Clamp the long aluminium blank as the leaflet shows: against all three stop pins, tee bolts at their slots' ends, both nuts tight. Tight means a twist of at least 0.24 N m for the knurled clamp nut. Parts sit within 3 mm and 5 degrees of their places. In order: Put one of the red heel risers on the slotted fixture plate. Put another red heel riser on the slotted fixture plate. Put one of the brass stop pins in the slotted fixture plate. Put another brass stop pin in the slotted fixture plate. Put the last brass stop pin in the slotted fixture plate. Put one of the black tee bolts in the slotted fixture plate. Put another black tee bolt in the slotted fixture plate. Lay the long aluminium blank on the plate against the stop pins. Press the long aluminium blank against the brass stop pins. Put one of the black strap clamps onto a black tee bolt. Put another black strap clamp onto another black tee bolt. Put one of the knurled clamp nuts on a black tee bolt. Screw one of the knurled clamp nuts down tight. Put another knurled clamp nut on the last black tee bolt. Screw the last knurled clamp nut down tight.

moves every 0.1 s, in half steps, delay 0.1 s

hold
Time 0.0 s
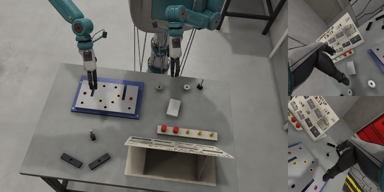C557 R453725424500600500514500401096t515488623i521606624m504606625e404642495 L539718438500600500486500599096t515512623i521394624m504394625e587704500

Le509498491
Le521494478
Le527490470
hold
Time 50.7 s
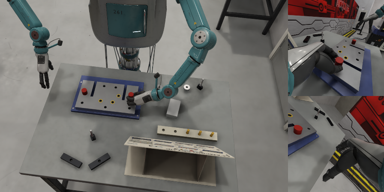C557 R388763450500600500497500400096t515488623i521606624m504606625e352675523 L495776431448566554572501569022t515472625i521434626m504435625e573696456

L500504500
L500502500
L500502500
hold
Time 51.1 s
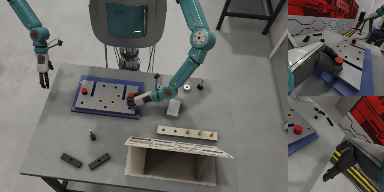C557 R388763450500600500497500400096t515488623i521606624m504606625e352675523 L495777431448566554572501569022t515472625i521434626m504435625e573696456

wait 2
L500500500
hold
L500502500
L500504500
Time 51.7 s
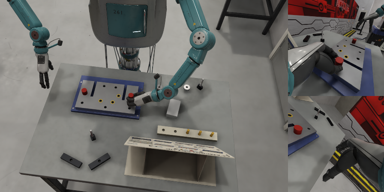C557 R388763450500600500497500400096t515488623i521606624m504606625e352675523 L495777431448566554572501569022t515472625i521434626m504435625e572697456

L500506500
hold
L500498500
hold
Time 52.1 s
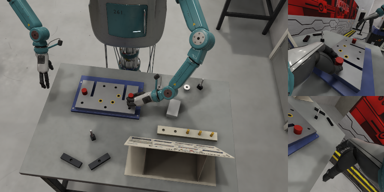C557 R388763450500600500497500400096t515488623i521606624m504606625e352675523 L495777431448566554572501569022t515472625i521435626m504435625e572697456

L500500500
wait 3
Lt501492498i499507498m500501500
Lt500498500i500502500
Lt500501500i500499500m500499500
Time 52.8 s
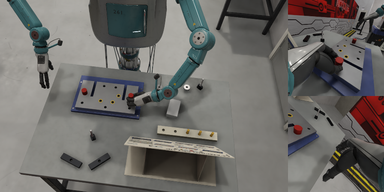C557 R388763450500600500497500400096t515488623i521606624m504606625e352675523 L495777431448566554572501569022t515472625i521434626m504435625e572697456

Lt500501500i500499500m500498500
Lt501501500i500498500m500497500
Lt501502500i500497500m500497501
Lt500506499i500494499m500493500
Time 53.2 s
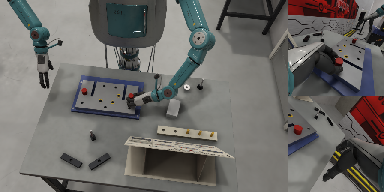C557 R388763450500600500497500400096t515488623i521606624m504606625e352675523 L495777431448566554572501569027t515474625i521432626m504433625e572697456

Lt500507499i500492499m500488500
Li500495500m500488501
Lm500491500
Lm499495500
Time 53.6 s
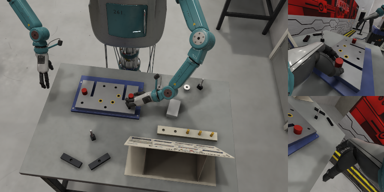C557 R388763450500600500497500400096t515488623i521606624m504606625e352675523 L495777431448566554572501569043t515481624i521425626m505421625e572697456

hold
Lm499500501
hold
Lm500501501
L502498501m500502500
L502488501m500503500
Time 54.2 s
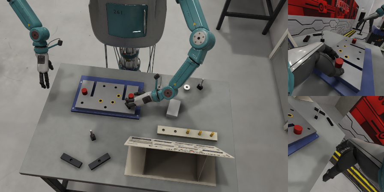C557 R388763450500600500497500400096t515488623i521606624m504606625e352675523 L495777431448566554572501569044t515482624i521425626m504419626e573696456

L500474500m500503500
L500456500m500504500
L503446500498500499500
L512450494490496503500
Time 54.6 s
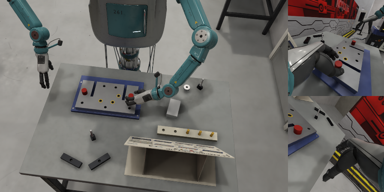C557 R388763450500600500497500400096t515488623i521606624m504606625e352675523 L495770431448567553572501569042t515482624i521425626m504424625e576690455

L521462488483490507500i500501500
L530480485476486510500
L534492483473484510500
L536498481471482509500t500499501m500501500
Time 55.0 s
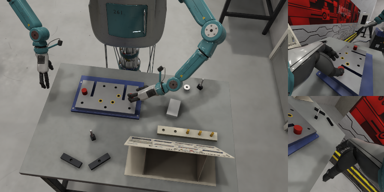C557 R388763450500600500497500400096t515488623i521606624m504606625e352675523 L499764428441570540566514573041t515482624i521426626m504425625e588691462

L537500482471480506500t500501501
L539500483472480505500t500496500i500503499m500502500
L540500482472478502500t500498500i500502500m500501500
L540500479473476500500i499500500
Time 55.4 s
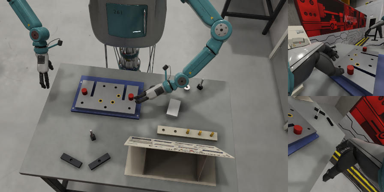C557 R388763450500600500497500400096t515488623i521606624m504606625e352674523 L508764423434574512553535577037t515480625i521428625m504427625e598699474

L540502479475474497500i500499500
L541502477477474494500
L543504477479474492500m500501500
L542502476483472490500i500501500
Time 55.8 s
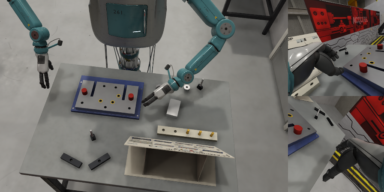C557 R388763450500600500497500400096t515488623i521606624m504606625e352674523 L517764417437577487540546579038t515480625i521427625m504427625e603709487

L542502476484470488500t500498500
L544500473487470483500t500499500
L548502470491472481500t500498500
L548500468495472479500t500499500i500501500m500501500
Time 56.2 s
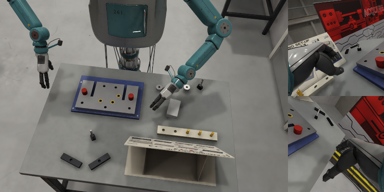C557 R388763450500600500497500400096t515488623i521606624m504606625e352674523 L526765412449581470530549582036t515479625i521428625m504428625e603718498

L549500466499474477500t500498500
L548498463506476475500t500499500m500501500
L550498462509478474500t500499500
L551500463514482473500i500501500m500501500
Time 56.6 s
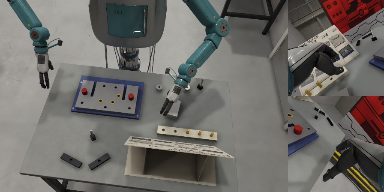C557 R388763450500600500497500400096t515488623i521606624m504606625e352675523 L537765404470588464523544587034t515477625i521429625m504429625e602718497

L554502462519486474500t500498500
L558500460522490476500t500499500i500501500m500501500
L562500458525494479500t500498500
L561500455528500481500t500500499i500501500m500501500
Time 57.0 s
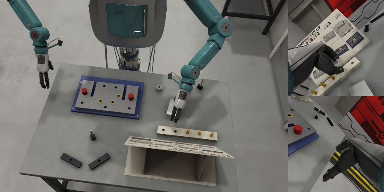C557 R388763450500600500497500400096t515488623i521606624m504606625e352675523 L551766395491597477521524595031t515476625i521430625m504430625e603709487

L560500454530506482500t500499500
L553504460529510487500i500501500m500501500
L543510467526510491500
L527526480
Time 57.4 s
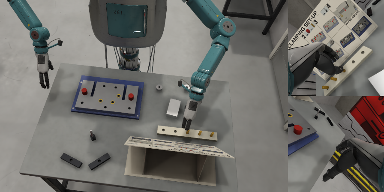C557 R388763450500600500497500400096t515488623i521606624m504606625e352675523 L562767388500600496527504596029t515475625i521431625m504431625e599702476

L513540489506504499500
L504540498500502500500
L500530500
hold
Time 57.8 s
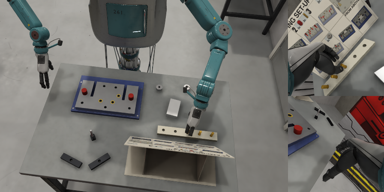C557 R388763450500600500497500400096t515488623i521606624m504606625e352675523 L565775386501600500529500596029t515475625i521431625m504431625e595705474

L500504500
hold
hold
L500504497i500501500m500501500
L500508497t500499500i500499500m499500500
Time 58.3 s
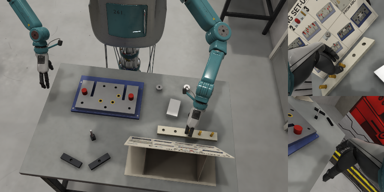C557 R388763450500600500497500400096t515488623i521606624m504606625e352675523 L565775386501600500529500596029t515475625i521431625m504431625e595705474

L498512499i500501500m500501500
L500514500500498500500i500502500m500502500
L500516500t500495499m500501500
L500514500t500499500m500501500
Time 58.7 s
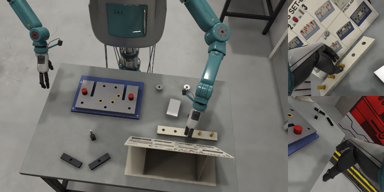C557 R388763450500600500497500400096t515488623i521606624m504606625e352675523 L565778386500600500528500596027t516474625i521432625m504432625e593706474

L500510500
L500508500
hold
L500502500
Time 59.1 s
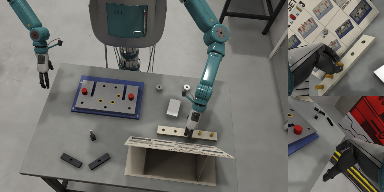C557 R388763450500600500497500400096t515488623i521606624m504606625e352675523 L565780386500600500528500596025t515473625i521433625m504433625e593707473

Lt500497500i500502500m500503500
Lt500495500i500505500m500505500
Lt500495500m500505500
Lt500495500i500505500m500505500
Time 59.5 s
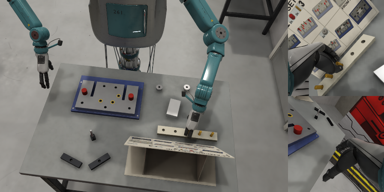C557 R388763450500600500497500400096t515488623i521606624m504606625e352675523 L565780386500600500528500596017t516469625i521437625m504437625e593707473

Lt500495500i500505500m500505500
Lt499495500i500505500m500505500
Lt499495500i500505500m500505500
Lt500495500i500505500m500505500
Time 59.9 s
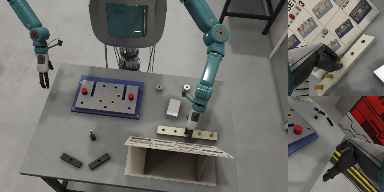C557 R388763450500600500497500400096t515488623i521606624m504606625e352675523 L565780386500600500528500596007t515464625i521442626m504442625e593707473

Lt500500499m500500499
Lt500494498i500502499m500501499
Lt501489497i500504498m500502499
Lt501491497i500503498
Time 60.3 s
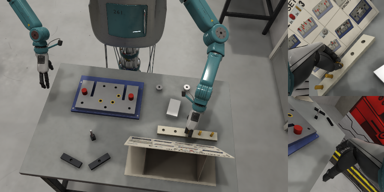C557 R388763450500600500497500400096t515488623i521606624m504606625e352675523 L565780386500600500528500596005t515463625i521444626m504443625e593707473

Lt501493498m501504499
Lm501505498
L500498500t500494498
L500494500
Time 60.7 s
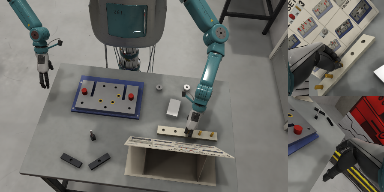C557 R388763450500600500497500400096t515488623i521606624m504606625e352675523 L565780386500600500528500596003t516462624i522444625m504443626e593707473

L500490500
L498488499
L498486499
L501484498
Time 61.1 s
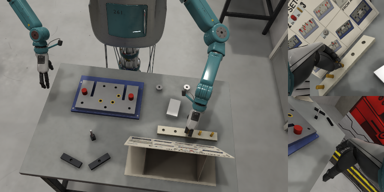C557 R388763450500600500497500400096t515488623i521606624m504606625e352675523 L565778386500600500528500596003t516462624i522444625m504443626e594706474

L500486500
L499488502
L502490501
L502492501
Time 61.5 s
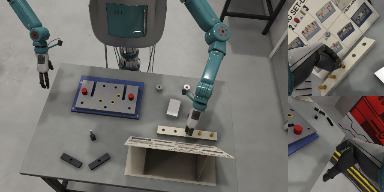C557 R388763450500600500497500400096t515488623i521606624m504606625e352675523 L565775386500600500528500596003t516462624i522445625m504443626e595705474

L500496500
hold
hold
L500488500
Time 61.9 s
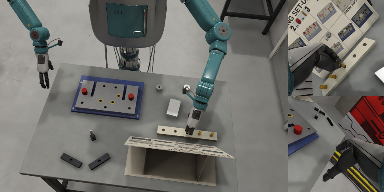C557 R388763450500600500497500400096t515488623i521606624m504606625e352675523 L565775386500600500528500596003t516462624i522445625m504443626e595705474

L497474500
L494460501
L487454505
L464452516e516478502
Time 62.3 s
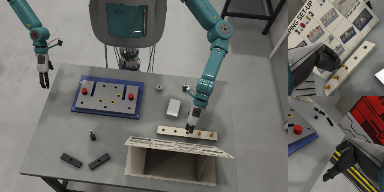C557 R388763450500600500497500400096t515488623i521606624m504606625e352675523 L563767386500600500528500596003t516462624i522445625m504443626e597702475

L439456523
L426468528500506500500
L419482531497514500500t500492498i499504499m500505497
L416492531497516500500t500491497m500506497
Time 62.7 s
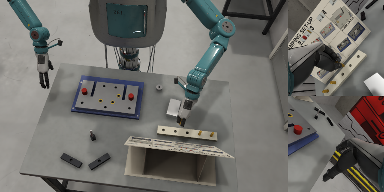C557 R388763450500600500497500400096t515488623i521606624m504606625e352674523 L549760392501600499533501594003t516462624i522445625m504443626e598701474

L417496530497512500500
L419498531497510500500
L421498532499510502500
L421498532500510500500
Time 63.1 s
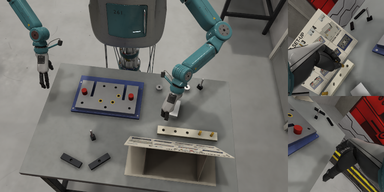C557 R388763450500600500497500400096t515488623i521606624m504606625e352674523 L530760399500600497541503591002t516461624i521444625m504444625e594704473

L421498532498510499500e470512483
L419500531497510500500
L419500531497510500500
L419500531497508500500
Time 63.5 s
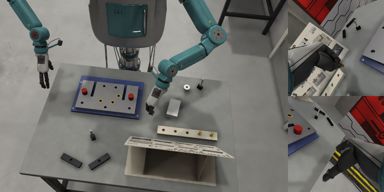C557 R388763450500600500497500400096t515488623i521606624m504606625e352675523 L515759405500600495547504588002t516461624i521444625m504444625e587708469

L419500531498508499500
L416502531498510499500e452514481
L415500533497510500500
L418496532497510500500
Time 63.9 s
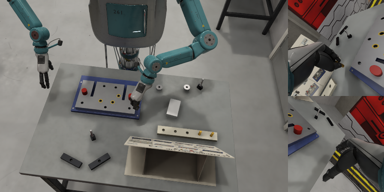C557 R388763450500600500497500400096t515488623i521606624m504606625e352675523 L497760411500600493553506585002t516461624i521444625m504444625e577711465

L420496533497510500500
L419498531497510500500t499492497i500505498
L419500531498508499500
L421502532498508499500e439506489
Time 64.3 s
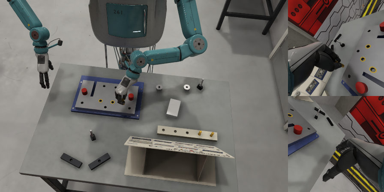C557 R388763450500600500497500400096t515488623i521606624m504606625e352675523 L478759419500600492559507581002t515462624i522445625m504444625e565715463

L421502532497510500500
L419502531497512500500
L419508531497512500500
L427516529497510500500
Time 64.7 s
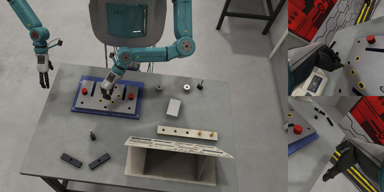C557 R388763450500600500497500400096t515488623i521606624m504606625e352675523 L463760424499599490564508576002t515462624i522445625m504444625e551716462

L439524527
L460536518
L480544510e483512510
L495540504
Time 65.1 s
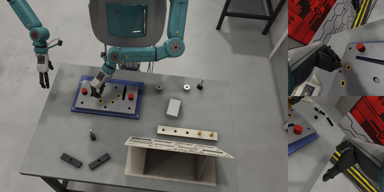C557 R388763450500600500497500400096t515488623i521606624m504606625e352675523 L453767429499599489566509575002t515462624i522445625m504444625e543719464

L500528500
L502514501
hold
L500500500
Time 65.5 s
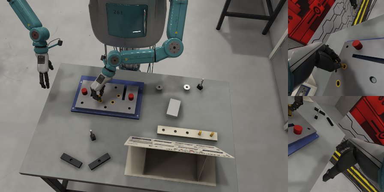C557 R388763450500600500497500400096t515488623i521606624m504606625e352675523 L453771429499599489566509575002t515462624i522445625m504444625e543720465

hold
L500500500
L500500500502502501500
L501502498
L501504498502500501500
L502506501503500502500
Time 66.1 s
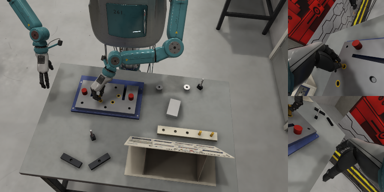C557 R388763450500600500497500400096t515488623i521606624m504606625e352675523 L453772429498600490566508574002t515462624i522445625m504444625e543720465

L500508500
L500510500
L499510502
L499510502
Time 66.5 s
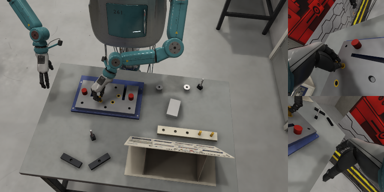C557 R388763450500600500497500400096t515488623i521606624m504606625e352675523 L453774429497600491567508574002t515462624i522445625m504444625e543721466

L500512500
L500512500
L500510500
L500508500
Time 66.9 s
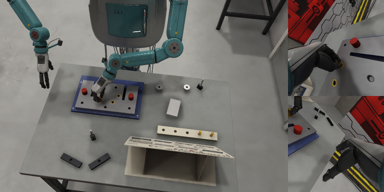C557 R388763450500600500497500400096t515488623i521606624m504606625e352675523 L453776429497600491567508574002t515462624i522445625m504444625e543722467

L500508500
L500506500
L500506500
Li499503499
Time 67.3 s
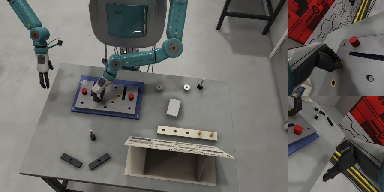C557 R388763450500600500497500400096t515488623i521606624m504606625e352675523 L453777429497600491567509574002t515462624i522446625m504444625e542722467

L500500500
hold
Lt499492498
hold
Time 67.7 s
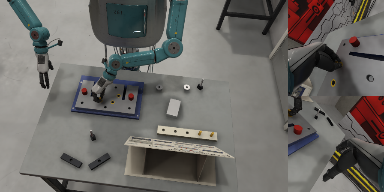C557 R388763450500600500497500400096t515488623i521606624m504606625e352675523 L453777429497600491567508574002t515462624i521445625m504444625e542722467

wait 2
Lt499493498m501505498
Lt500497499i500501499m500502499
Lt500501500i500499500m500499500
Lt500501500m500499500
Lt500502500i500498500m500498500
Lt500502500i500497500m500498500
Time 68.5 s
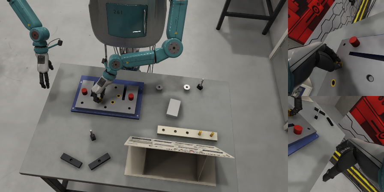C557 R388763450500600500497500400096t515488623i521606624m504606625e352675523 L453777429497600491567508574005t515463625i521444625m503442625e542722467

Lt500506500i500494501m500495500
Lt500510500i500489501m500490500
Li500491500m500492500
hold
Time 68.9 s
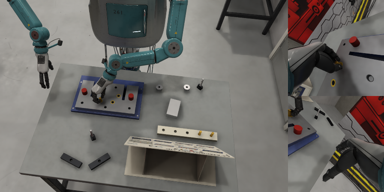C557 R388763450500600500497500400096t515488623i521606624m504606625e352675523 L453777429497600491567508574021t515471625i521435626m503435625e542722467

Lm501499500
hold
hold
hold
L502488501
